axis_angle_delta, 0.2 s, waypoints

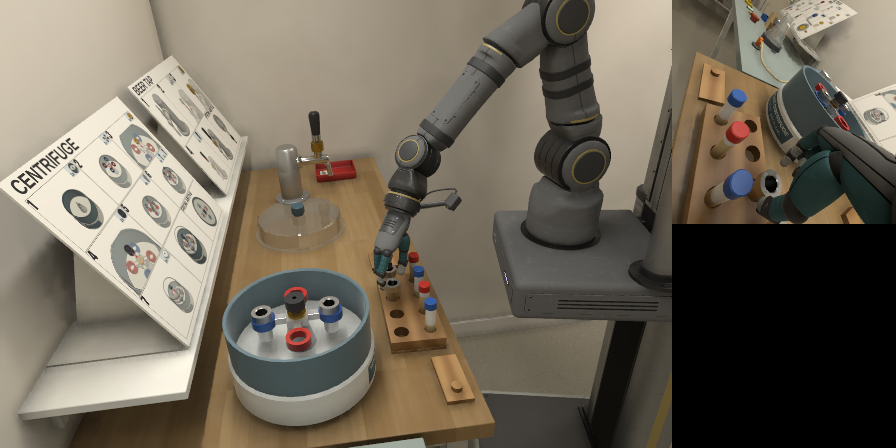R 388 198 71, 0 0 -100, 54 84 0, 26, tips 12 12 104, 12 66 105, 5 36 62. Base. Camera 339 905 563, 17 -87 -47, -99 -15 -9

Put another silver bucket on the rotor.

position: 0.1 0.0 -1.1; rotation: -0.16 -0.36 0.92 0.4; gripper: 2.6; thumb: 0.0 0.0 0.0; index: 0.0 0.0 0.0; middle: 0.0 0.0 -0.1
base: 0.0 0.0 0.0
